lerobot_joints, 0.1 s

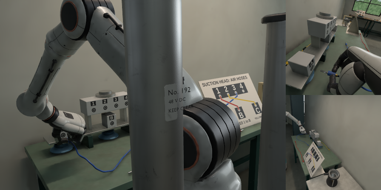R joints -20 45 86 142 -65 -11, 769 78 82, 41 1 -91, 4 -100 1, 0, tips 25 50 155, 26 79 156, 9 64 89, -15 61 79, -32 60 72. Torso joints 538. Base. Camera -255 278 490, 86 -47 -21, -49 -87 -4
{"j1.pos": -19.8, "j2.pos": 44.8, "j3.pos": 86.1, "j4.pos": 141.8, "j5.pos": -64.6, "j6.pos": -10.7, "grip.pos": 0, "thumb_x.pos": 25.0, "thumb_y.pos": 50.4, "thumb_z.pos": 154.7, "index_x.pos": 26.3, "index_y.pos": 78.9, "index_z.pos": 156.5, "middle_x.pos": 9.2, "middle_y.pos": 63.7, "middle_z.pos": 88.8, "ring_x.pos": -14.7, "ring_y.pos": 61.3, "ring_z.pos": 79.0, "little_x.pos": -31.8, "little_y.pos": 59.9, "little_z.pos": 72.0, "t1.pos": 537.6, "forward.pos": 0.0, "left.pos": 0.0, "turn_left.pos": 0.0}

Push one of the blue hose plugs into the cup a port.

{"j1.pos": -19.8, "j2.pos": 45.0, "j3.pos": 85.6, "j4.pos": 141.4, "j5.pos": -64.4, "j6.pos": -10.7, "grip.pos": 0, "thumb_x.pos": 28.0, "thumb_y.pos": 77.0, "thumb_z.pos": 139.7, "index_x.pos": 31.0, "index_y.pos": 54.8, "index_z.pos": 141.4, "middle_x.pos": 9.2, "middle_y.pos": 63.7, "middle_z.pos": 88.9, "ring_x.pos": -15.0, "ring_y.pos": 61.7, "ring_z.pos": 78.6, "little_x.pos": -31.2, "little_y.pos": 59.8, "little_z.pos": 72.3, "t1.pos": 537.6, "forward.pos": 0.0, "left.pos": 0.0, "turn_left.pos": 0.0}
